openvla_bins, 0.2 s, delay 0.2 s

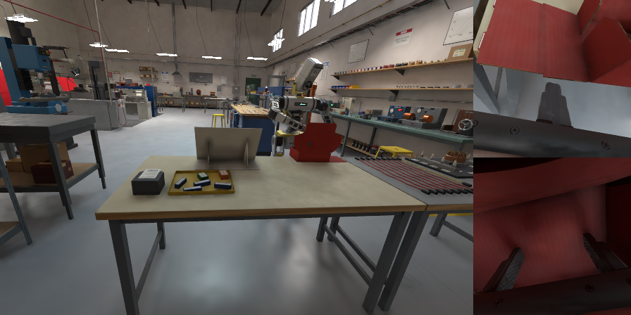R 528 0 1534, -5 95 32, -99 -1 -11, 89. L 742 -15 1671, -20 81 -55, -97 -22 3, 0. Base. Camera 485, 5 -95 -32

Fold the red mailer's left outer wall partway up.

128 128 128 128 128 128 205 125 109 117 139 139 151 0 128 128 128
